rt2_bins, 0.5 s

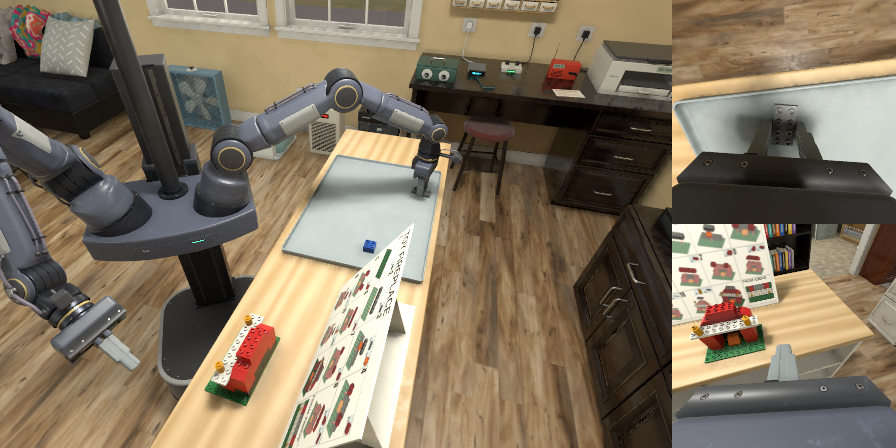R 578 -45 127, 61 59 -53, 69 -72 0, 0. L 120 787 20, 0 0 -100, 70 -72 0, 34. Base. Camera 1012 210 765, -72 22 -66, 29 96 0

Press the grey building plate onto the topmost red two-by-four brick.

0 128 128 128 128 128 128 252 128 128 148 128 128 128 252 128 128 128
